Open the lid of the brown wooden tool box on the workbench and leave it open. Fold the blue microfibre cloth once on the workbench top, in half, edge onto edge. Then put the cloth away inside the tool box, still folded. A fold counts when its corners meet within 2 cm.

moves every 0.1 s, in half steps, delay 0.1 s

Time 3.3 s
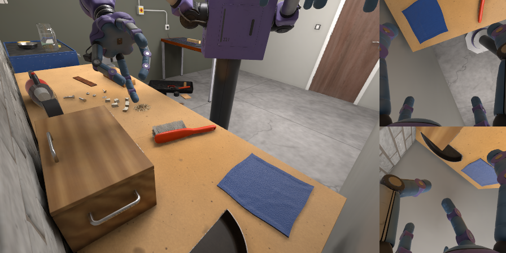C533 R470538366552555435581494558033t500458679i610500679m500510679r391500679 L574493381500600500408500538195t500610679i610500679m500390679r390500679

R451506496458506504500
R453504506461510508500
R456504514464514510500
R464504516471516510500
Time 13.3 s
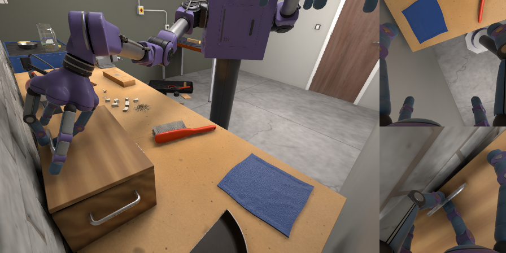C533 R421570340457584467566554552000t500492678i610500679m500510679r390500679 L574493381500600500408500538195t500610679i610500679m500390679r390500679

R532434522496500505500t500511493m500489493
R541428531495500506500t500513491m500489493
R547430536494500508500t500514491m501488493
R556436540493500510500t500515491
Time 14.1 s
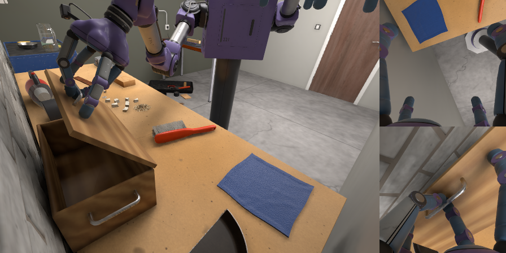C533 R438543354447574459558567546000t500493678i610500679m500508678r390500679 L574493381500600500408499538195t500610679i610500679m500390679r390500679

R573478555491502514500t500503497m500497498
R575490556490502515500t500509493m500494497
R575498556490500515500t500514491m501495498
R570508553490500515500t500514490
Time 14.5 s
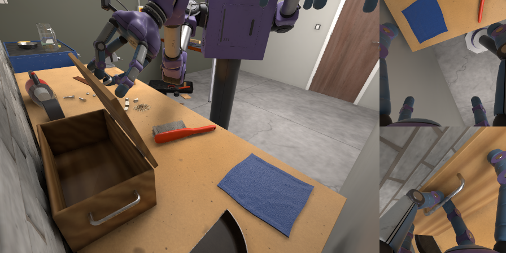C533 R453538365441565453552576540000t500491678i610500679m500510679r390500679 L574493381500600500408499538195t500610679i610500679m500390679r390500679

R562514545490502515500t500507497
R553516539491502514500t500501500
R541516531493502510500t500498502
R530516525494500508500
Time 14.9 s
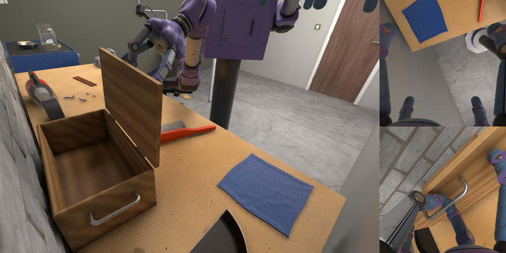C533 R466539376435555448543583534000t500496675i610500679m500512680r390500679 L574493381500600500408500538195t500610679i610500679m500390679r390500679

R524514518497500507500
R514508511497500505500
hold
hold
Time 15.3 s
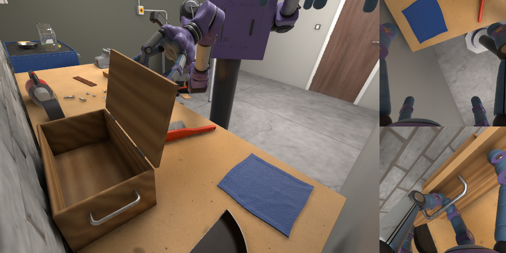C533 R471541380432550447539587531000t500495676i610500679m500511680r390500679 L574493381500600500408500538195t500610679i610500679m500390679r390500679

hold
hold
Rt500476503i488500500m500519499r512500500
hold
Ri489500500r511500500
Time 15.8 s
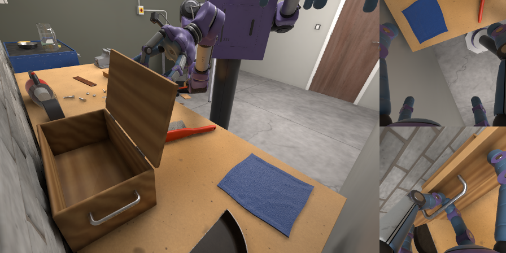C533 R471542380432550447539587531001t500491676i607500679m500512679r393500679 L574493381500600500408500538195t500610679i610500679m500390679r390500679

Ri489500500r510500500
Ri489500500r511500500
Ri489500499r511500499
Ri489500499r511500499
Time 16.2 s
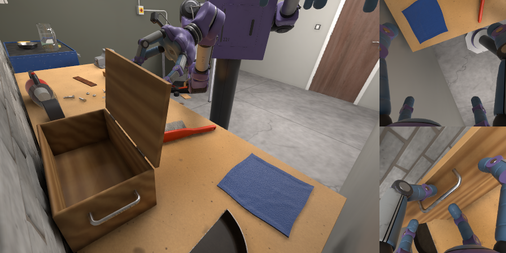C533 R471542380432550447539587531038t500472679i591500679m500530679r409500679 L574493381500600500408500538195t500610679i610500679m500390679r390500679

Ri488500500r511500500
Ri487500500r513500500
Ri487500500r513500500
Ri488500500r512500500
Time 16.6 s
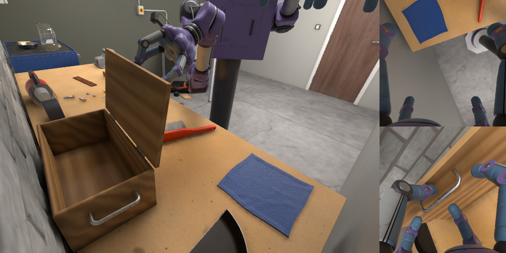C533 R471542380432550447539587531038t500472679i577500679m500530679r422500679 L574493381500600500408500538195t500610679i610500679m500390679r390500679

Ri488500500r512500500
Ri488500500r512500500
Ri488500500r512500500
Ri488500500r512500500
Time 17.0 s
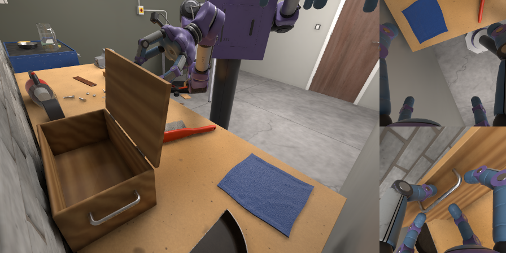C533 R471542380432550447539587531038t500472679i563500679m500530679r437500679 L574493381500600500408500538195t500610679i610500679m500390679r390500679

Ri489500500r512500500
Ri488500500r512500500
Ri488499500r512500500
Ri488499500r499500500
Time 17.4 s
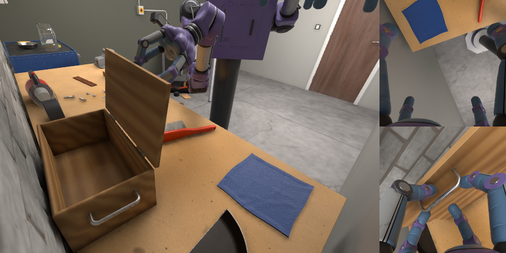C533 R471542380432550447539587531039t500471679i550501679m500530679r451500679 L574493381500600500408500538195t500610679i610500679m500390679r390500679

Ri487499500
Ri487499500
Rt500504498i493498497m500494498r509499498
Rt500514493i482498490m500479490r526500492
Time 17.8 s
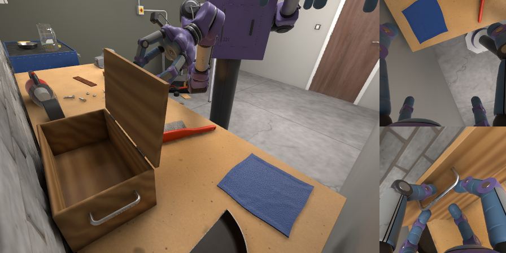C533 R471542380432550447539587531039t500471679i537502680m500530679r451500679 L574493381500600500408500538195t500610679i610500679m500390679r390500679

Rt500522487i472498483m500468481r538500484
Rt500520489
Rt500514493i488497494m500488494r514498494
R502498501t500510496i500496502m501502504r498496503
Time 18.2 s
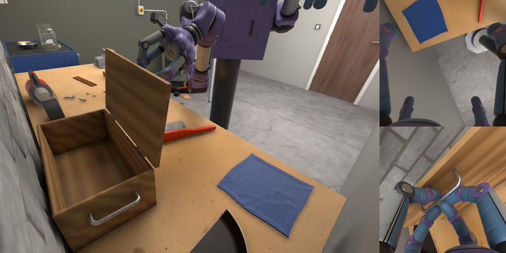C533 R471542380432550447539587531001t500482673i515504667m499503664r482504667 L574493381500600500408500538195t500610679i610500679m500390679r390500679

R505498503t500507498i505496504m501507507r492496506
R510494507t500503499i509496505m501511508r488496507
R516488512t500501500i512496506m501513508r486496507
R524482518t500499501i512496506m501511506r487497506
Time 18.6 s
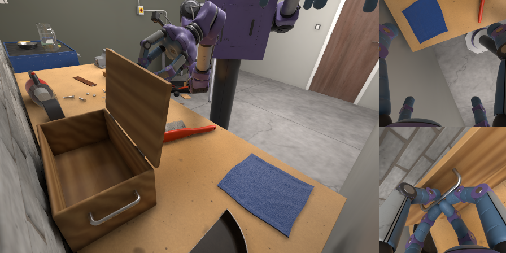C533 R472541381432550447539587531006t500481676i518504670m499508670r479503671 L574493381500600500408500538195t500610679i610500679m500390679r390500679

R529478523t500494502i507498504m500512504r493498503
R526480519t500488503i504499504m500515505r500499503
R513490511i502500504r503500503
Ri501500502r503500502
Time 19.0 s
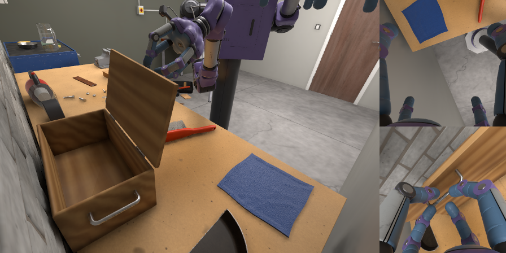C533 R478537385432550446539587531026t500477677i529500677m500522676r467500677 L574493381500600500408500538195t500610679i610500679m500390679r390500679

Rt500498501
hold
Ri493500500r493500499
Ri490500497
Ri485500493r492500500
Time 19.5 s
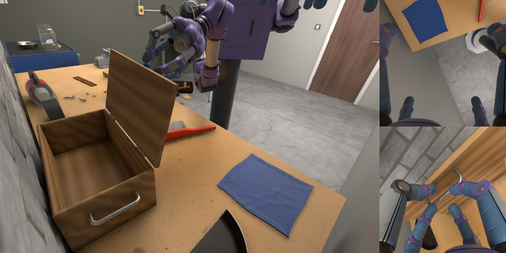C533 R478537385432550447539587531040t500470679i529500679m500530679r469500679 L574493381500600500408500538195t500610679i610500679m500390679r390500679

Ri485500492r490500501
Ri486500492r489500501
Ri486500491r489500501
Ri487500491r489500501
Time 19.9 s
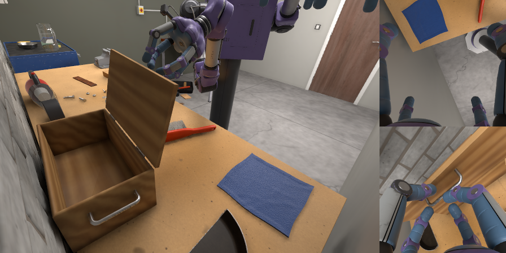C533 R478537385432550447539587531040t500470679i512500671m500530679r458500679 L574493381500600500408500538195t500610679i610500679m500390679r390500679

Ri487500490r489500501
Ri488500489r489500500
Ri488500489r489500500
Ri489500489r489500500
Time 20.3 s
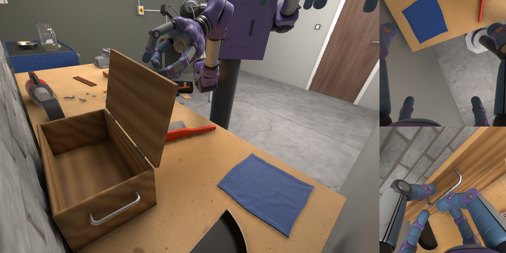C533 R478537385432550447539587531040t500470679i496500659m500530679r445500680 L574493381500600500408500538195t500610679i610500679m500390679r390500679

Ri490500488r489500499
Ri490500488r489500499
Ri491500488r493500499
R506502501501496494500i494500492
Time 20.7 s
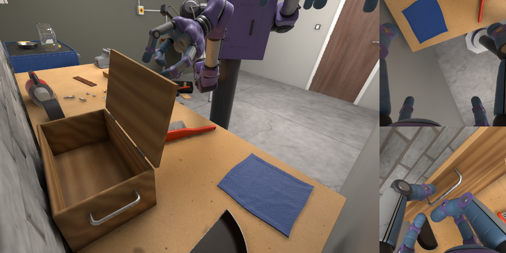C533 R478537385432550447539587531040t500470679i483500645m500530679r432500679 L574493381500600500408500538195t500610679i610500679m500390679r390500679

R515504501501488485500
R530510501501482476500
R546518502500478471500
R558528499501478470500
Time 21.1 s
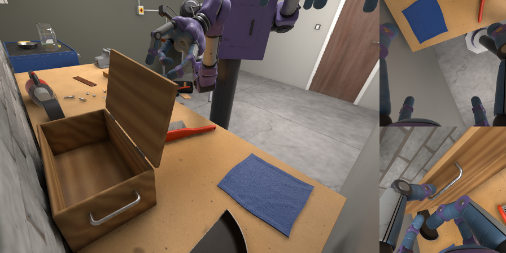C533 R482538385441556442545583534040t500470679i478500638m500530679r428500679 L574493381500600500408499538195t500610679i610500679m500390679r390500679

R565540494502478468500
R570548489501478465500
R573552486503478466500
R576556485503480466500
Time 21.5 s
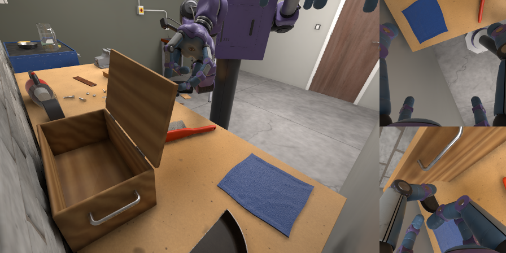C533 R496546384465567435556571542040t500470679i477500638m500530679r428500679 L574493381500600500408499538195t500610679i610500679m500390679r390500679

R579562483506482465500
R579566478507482466500
R579568474508484469500
R577572468510486469500
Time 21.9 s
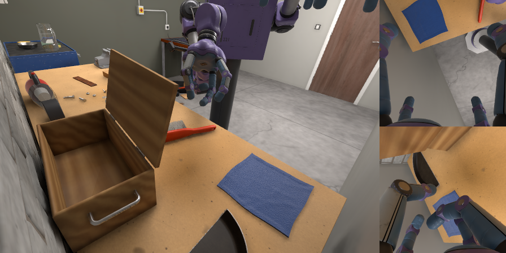C533 R513558380490574434565555552040t500470679i477500638m500530679r428500679 L574493381500600500408500538195t500610679i610500679m500390679r390500679

R575574465512490470500
R570576460513490473500
R565576456515492474500
R559576455516494476500
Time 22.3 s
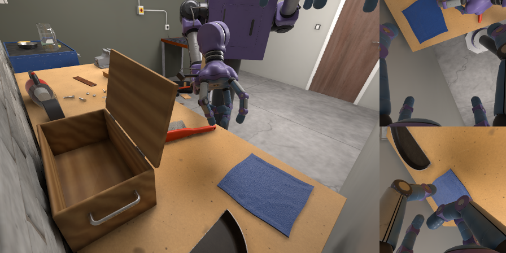C533 R529574373510580441570537562040t500470679i477500638m500530679r428500679 L574493381500600500408500539195t500610679i610500679m500390679r390500679

R553576454516494476500
R547572454515494478500
R538568454516496481500
R532560456518496482500
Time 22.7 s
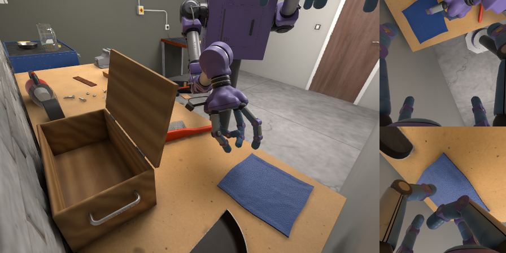C533 R541590364526583451571518568040t500470679i477500638m500530679r428500679 L574493381500600500408500538195t500610679i610500679m500390679r390500679

R529556458518496482500
R519542469511498486500
R509520486
hold
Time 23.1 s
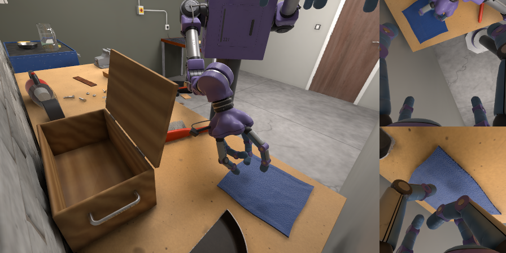C533 R548601356537585463570501571040t500470679i477500638m500530679r428500679 L574493381500600500408500538195t500610679i610500679m500390679r390500679

hold
hold
R501512498
R500524500
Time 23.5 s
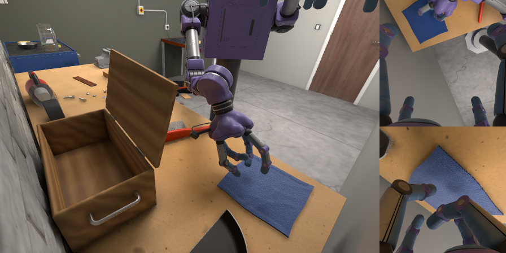C533 R548602355538585462570500571040t500470679i477500638m500530679r428500679 L574493381500600500408500539195t500610679i610500679m500390679r390500679

R500538500502500501500
R500540500
R500536500
R500528500
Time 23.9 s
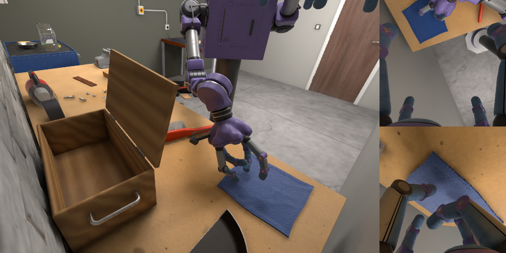C533 R548608355537585463570500571040t500470679i477500638m500530679r428500679 L574493381500600500408500538195t500610679i610500679m500390679r390500679

R500522500
R500518500
R500512500
R499508502
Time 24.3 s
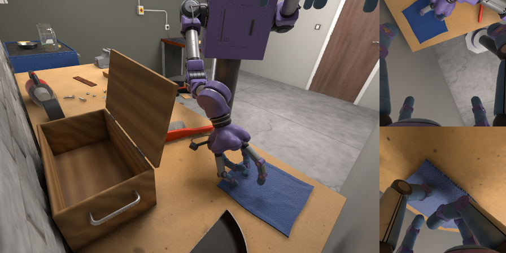C533 R548613355537585463570500571039t500471679i477500638m500530679r428500679 L574493381500600500408500538195t500610679i610500679m500390679r390500679

hold
hold
R495506511500502500500
R490506522500506500500
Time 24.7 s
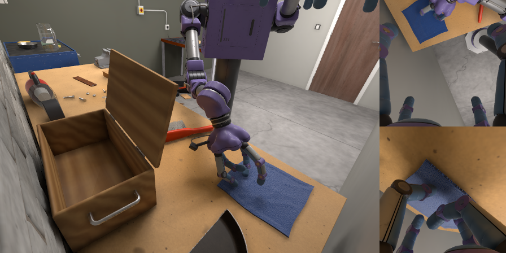C533 R548613355538585462570500571039t500471679i477500638m499529678r428500679 L574493381500600500408500538195t500610679i610500679m500390679r390500679

R484506534502508501500
R479506543502510501500
R476504546502512501500
R476504546503512499500
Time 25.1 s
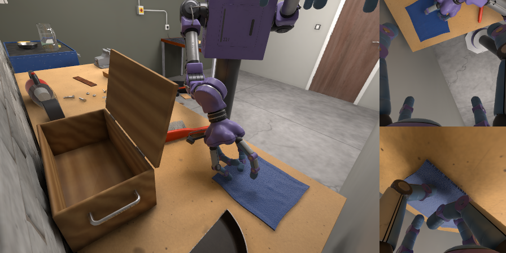C533 R544613362535585460575501566039t500471679i477500638m499529678r428500679 L574493381499600500408499538195t500610679i610500679m500390679r390500679

R479504539503508499500
R486504529502506501500
R492504516
hold
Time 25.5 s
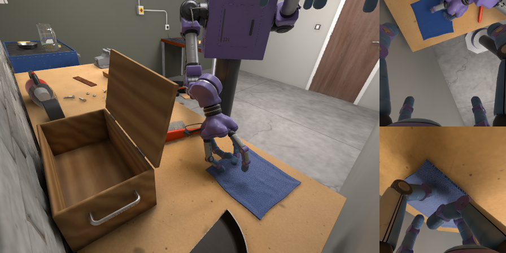C533 R541613370532585458579500562039t500471679i477500638m499529679r428500679 L574493381499600500408499538195t500610679i610500679m500390679r390500679

hold
hold
R499490497
R501474494
R512458475
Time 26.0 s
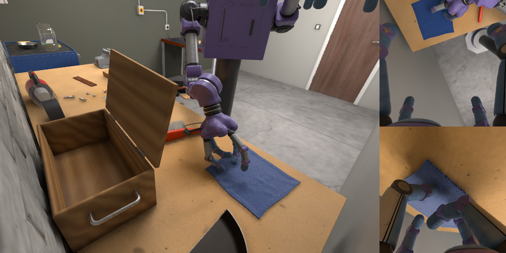C533 R540612370532585458579500561039t500471679i477500638m499530679r428500679 L574493381500600500408500538195t500610679i610500679m500390679r390500679

R523454451
R535466428
R540482413
R543488405
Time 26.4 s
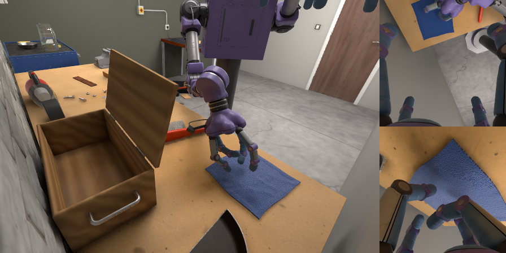C533 R545604360532585459579500562039t500471679i477500638m500530679r428500679 L574493381500600500408500538195t500610679i610500679m500390679r390500679

R543490405
R542490413
R537492422
R529494440
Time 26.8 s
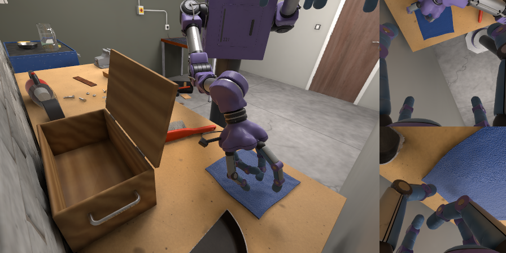C533 R554602341533586460579499562039t500471679i477500638m500530679r428500679 L574493381500600500408500539195t500610679i610500679m500390679r390500679

R517496459
R507498481
hold
R500502500
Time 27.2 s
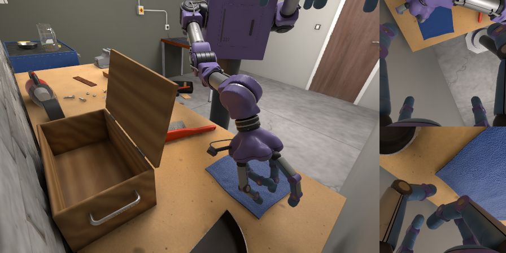C533 R558601331532585459579500562039t500471679i477500638m500530679r428500679 L574493381500600500408500539195t500610679i610500679m500390679r390500679

hold
hold
hold
R501512498
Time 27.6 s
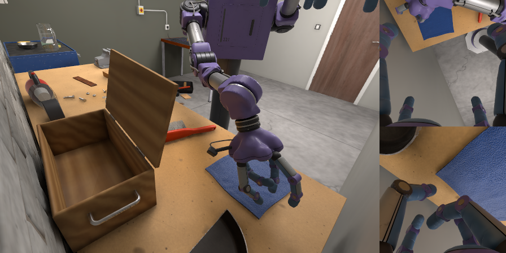C533 R558601331532585458579500562039t500471679i477500638m500530679r428500679 L574493381500600500408500538195t500610679i610500679m500390679r390500679

R504524497
R504534495
R503538495
R502536496
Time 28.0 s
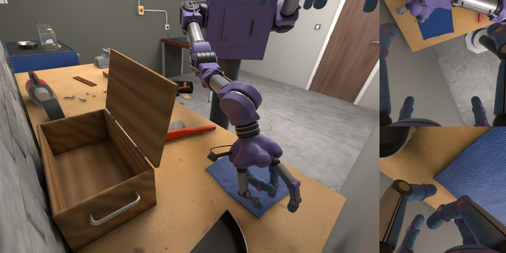C533 R559607331532585459579500562039t500471679i477500638m500530679r428500679 L574493381500600500408500538195t500610679i610500679m500390679r390500679

R501528498
R500520500
R500518500
R500512500
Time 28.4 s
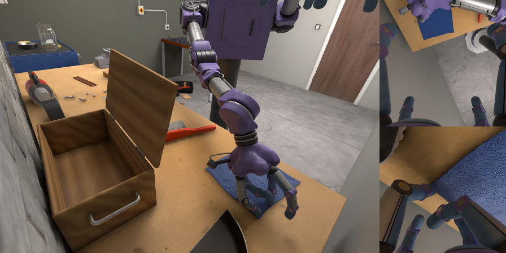C533 R559613330532585459579500562039t500471679i477500638m500530679r428500679 L574493381500600500408500538195t500610679i610500679m500390679r390500679

R500506500
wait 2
Rt500511500m501493500
R500506500
Rt500511500m501493500
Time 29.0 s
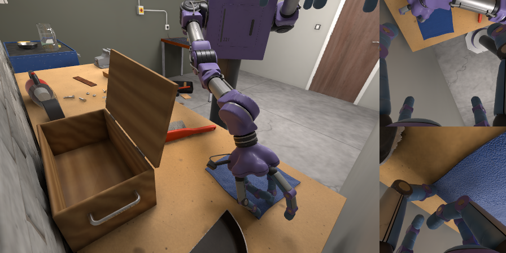C533 R559613330532585458579500562036t500473679i477500638m499529679r428500679 L574493381500600500408500538195t500610679i610500679m500390679r390500679

Rt500511499m501493500
Rt500513497m501493500
Rt500513496m501493500
Rt500508497m501493499
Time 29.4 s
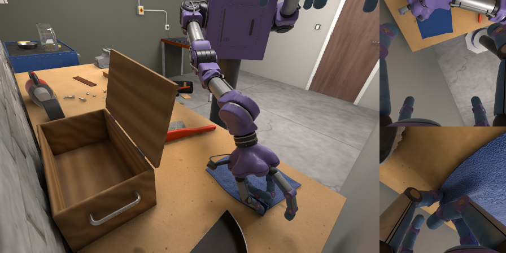C533 R559613330533585458579500562011t500489678i477500638m499520679r428500679 L574493381500600500408500538195t500610679i610500679m500390679r390500679

Rm502492498
Rm502490497
Rm502490496
Rm502489496
Rm502488495
hold
Rm502488494
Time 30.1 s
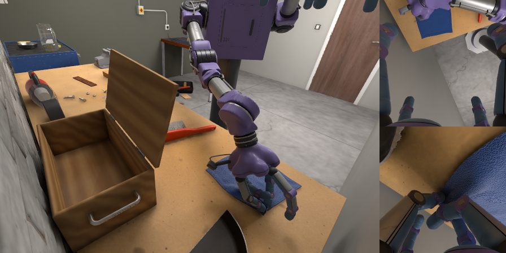C533 R559613330533585458579500562003t500492678i477500638m498515680r428500679 L574493381500600500408500538195t500610679i610500679m500390679r390500679

R496498503500500500500
R493482505
R488464512498500499500
R482450518496500498500
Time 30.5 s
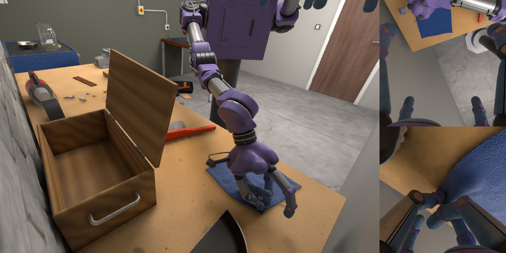C533 R558610331533585458579500562003t500492678i477500638m499514680r428500679 L574493381500600500408499539195t500610679i610500679m500390679r390500679

R473452529
R465458536499500497500
R460468543499500497500
R456480545499498497500
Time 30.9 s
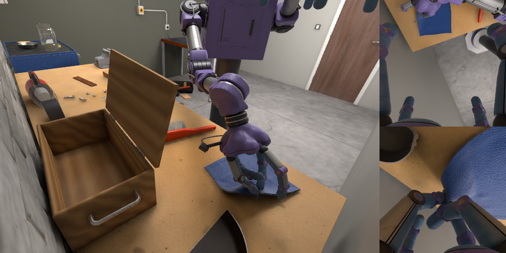C533 R552601337534583456579500561003t500492678i477500638m499514680r428500679 L574493381499600500408499538195t500610679i610500679m500390679r390500679

R453490546499498497500
R452500548499500497500
R452510548499500497500
R454520545
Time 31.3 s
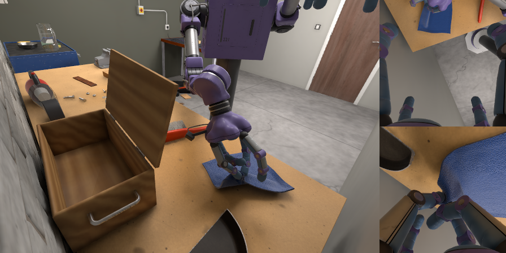C533 R542599347535582454579500561003t500492678i477500638m499514680r428500679 L574493381499600500408499538195t500610679i610500679m500390679r390500679

R459532540499498497500
R465544536
R471550528498500499500
R482544518496500498500
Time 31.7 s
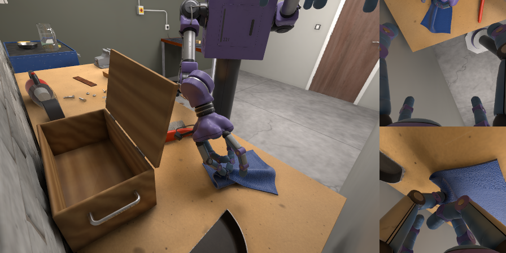C533 R534606356536581454579500562003t500492678i477500638m499514680r428500679 L574493381499600500408499538195t500610679i610500679m500390679r390500679

R490532511
hold
R500504500
hold
